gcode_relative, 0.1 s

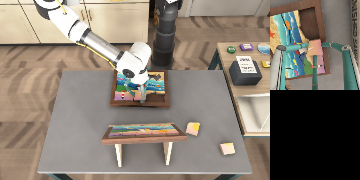R 296 -384 861, 0 0 -100, 24 -97 0, 47, tips 0 -31 199, 27 15 199, -25 14 199. Base. Camera 767 -687 1734, -48 29 -83, 53 85 -2

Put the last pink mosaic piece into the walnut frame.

G91 G1 X-1.3 Y0.1 Z0.0 A0.0 B0.0 C0.0 S31.6
